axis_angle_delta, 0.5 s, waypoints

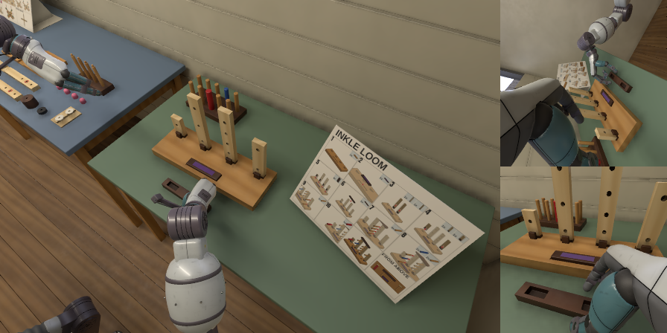R 686 37 816, -12 49 -86, 97 26 1, 31, tips 22 22 153, 22 94 154, 8 54 93. L 612 429 1080, 58 0 -82, -14 98 -10, 37, tips 21 -19 153, 21 -97 155, 9 -54 93. Base. Camera 545 -456 1637, 36 46 -81, 76 -65 -3

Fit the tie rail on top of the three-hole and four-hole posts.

right position: -0.1 0.1 -1.8; rotation: -0.50 0.87 -0.04 0.5; gripper: 3.2; thumb: 0.0 0.0 0.0; index: 0.0 0.0 0.0; middle: 0.0 0.0 0.0
left position: 0.0 0.0 0.0; thumb: 0.0 0.0 0.0; index: 0.0 0.0 0.0; middle: 0.0 0.0 0.0
